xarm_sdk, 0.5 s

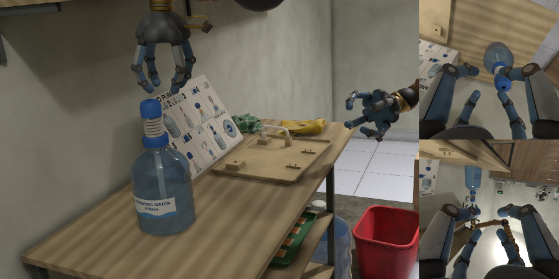R 323 -59 164, 28 96 3, -76 20 62, 60, tips 0 -40 179, 40 0 179, 0 39 179, -40 0 179. L 647 449 380, 11 1 -99, -93 34 -10, 68, tips 0 44 178, 44 1 179, 0 -44 179, -43 0 179. Camera -126 1329 615, 56 -76 -32, -82 -56 -10
right.set_servo_cartesian([322.9, -58.8, 164.4, 87.2, 51.5, 161.7])
right.set_gripper_position(259)
right.move_thumb(0.0, -39.8, 178.9)
right.move_index(39.7, 0.0, 178.6)
right.move_middle(0.1, 39.4, 179.1)
right.move_ring(-39.8, -0.3, 179.0)
left.set_servo_cartesian([646.6, 448.8, 379.9, -174.3, 2.6, -109.8])
left.set_gripper_position(296)
left.move_thumb(0.0, 43.8, 178.4)
left.move_index(44.1, 0.5, 178.8)
left.move_middle(-0.1, -43.9, 178.9)
left.move_ring(-43.3, -0.2, 178.5)

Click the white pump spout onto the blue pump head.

right.set_servo_cartesian([322.9, -59.3, 164.5, 87.2, 51.5, 161.7])
right.move_index(40.0, 0.5, 178.7)
right.move_middle(0.2, 39.0, 179.0)
right.move_ring(-39.9, -0.2, 178.7)
left.set_servo_cartesian([638.8, 342.2, 372.4, -174.8, 3.0, -111.8])
left.set_gripper_position(295)
left.move_thumb(0.0, 44.4, 178.4)
left.move_index(45.2, 0.5, 178.6)
left.move_middle(-0.1, -43.8, 178.8)
left.move_ring(-43.4, -0.1, 178.5)
